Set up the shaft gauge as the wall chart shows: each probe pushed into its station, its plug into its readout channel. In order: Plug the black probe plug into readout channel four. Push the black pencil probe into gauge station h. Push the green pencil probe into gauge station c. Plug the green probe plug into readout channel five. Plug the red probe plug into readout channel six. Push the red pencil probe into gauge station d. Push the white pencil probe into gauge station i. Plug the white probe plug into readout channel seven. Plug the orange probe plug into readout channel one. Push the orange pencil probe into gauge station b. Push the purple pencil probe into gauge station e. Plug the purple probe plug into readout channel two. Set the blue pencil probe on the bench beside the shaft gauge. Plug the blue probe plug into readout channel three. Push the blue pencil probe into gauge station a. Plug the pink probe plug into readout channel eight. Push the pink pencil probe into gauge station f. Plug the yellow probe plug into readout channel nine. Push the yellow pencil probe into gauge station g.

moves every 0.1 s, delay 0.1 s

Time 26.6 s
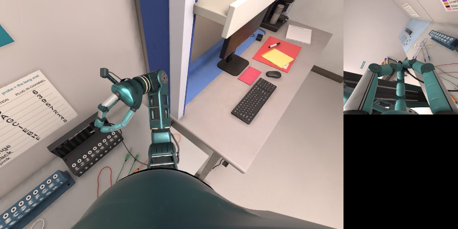C556 R448599307439526425509596526004t500496646i512507651m489507651e491631297

hold
hold
hold
hold
hold
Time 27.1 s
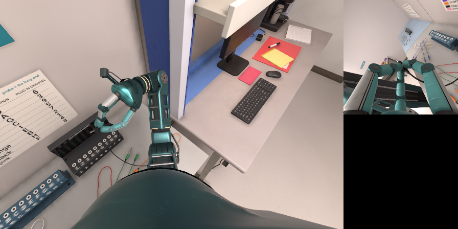C557 R448599306439525425509596525004t500496646i512507651m489507651e492630294

hold
hold
hold
hold
hold
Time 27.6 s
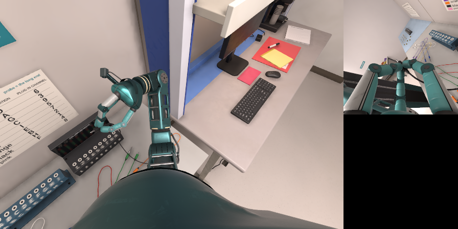C557 R448599307439525425509596525004t500496646i512507651m489507651e491630295

hold
hold
hold
hold
R498501501
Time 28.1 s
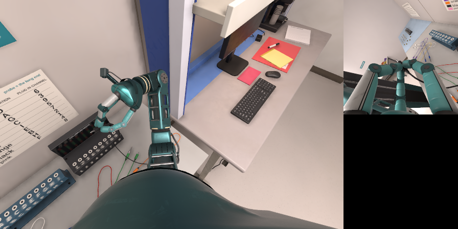C556 R448599307439526425509596525004t500496646i512507651m489507651e491631296

R492507500503501500500
R483515498507502499500
R472523496511503499500
R464528496513504499500
R459533496515505498500
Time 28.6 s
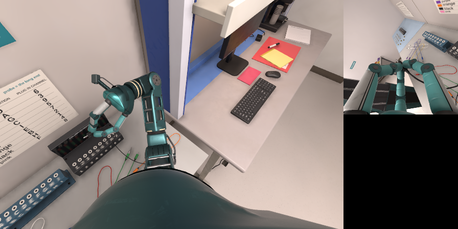C556 R437609306436537432512592539004t500496646i512507651m489507651e487632293

R457537496516505498500
R457539496518505499500
R459540497519505499500
R461541498520504499500
R464543499520502498500
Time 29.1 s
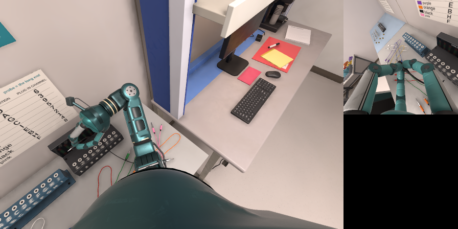C556 R414631304433557453518574565004t500496646i512507651m489507651e479635286

R469543500520501498500
R474542501521500498500
R478540502521498499500
R482538502521496499500
R487535503520495499500
